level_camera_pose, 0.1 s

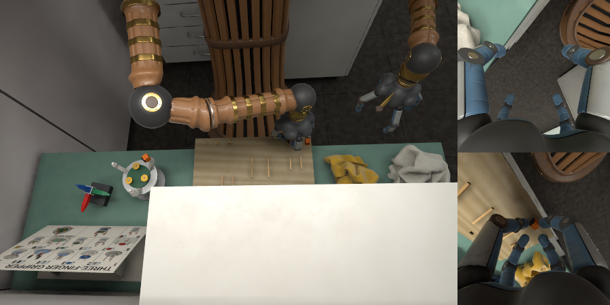R 125 1048 432, -1 100 0, 98 1 20, 35, tips 0 -27 179, 28 0 178, 0 28 178, -28 0 178. L 457 1017 515, 0 100 0, -100 0 2, 150, tips 0 85 179, 85 0 179, 0 -84 179, -84 0 179. Base. Camera 1125, -10 94 34, 99 10 0
R531762358499600500598501520035t500500500i500500500m500500500r500500500 L614754379500600500400500502150t500500500i500500500m500500500r500500500 B500500500

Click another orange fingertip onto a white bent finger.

R532762358500600500598500521036t500500499
